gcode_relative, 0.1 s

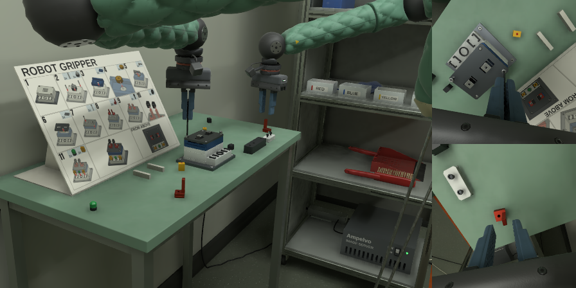R 776 -110 875, 0 0 -100, 98 21 0, 26. L 679 274 930, 0 0 -100, 57 82 0, 3. Base. Camera -243 906 1224, 74 -59 -32, -61 -79 4

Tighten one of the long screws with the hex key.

T2 G91 G1 X-0.9 Y0.0 Z2.0 A0.0 B0.0 C5.0 S0.0
